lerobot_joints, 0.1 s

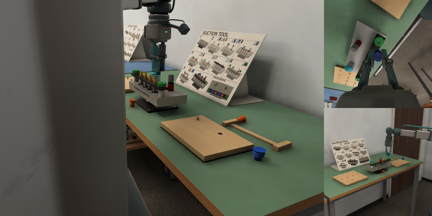R joints 38 95 120 120 0 -95 107, 598 -431 964, 0 0 -100, -57 82 0, 18. Torso joints 638. Base. Camera -201 -140 1109, 89 -34 -32, -35 -94 2
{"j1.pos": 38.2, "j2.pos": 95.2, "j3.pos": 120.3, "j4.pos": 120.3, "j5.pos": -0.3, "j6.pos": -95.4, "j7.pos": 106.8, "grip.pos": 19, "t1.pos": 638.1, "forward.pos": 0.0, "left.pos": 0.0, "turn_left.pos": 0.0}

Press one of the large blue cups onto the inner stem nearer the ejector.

{"j1.pos": 35.4, "j2.pos": 95.1, "j3.pos": 142.1, "j4.pos": 142.1, "j5.pos": -0.1, "j6.pos": -95.1, "j7.pos": 109.5, "grip.pos": 10, "t1.pos": 638.1, "forward.pos": 0.0, "left.pos": 0.0, "turn_left.pos": 0.0}
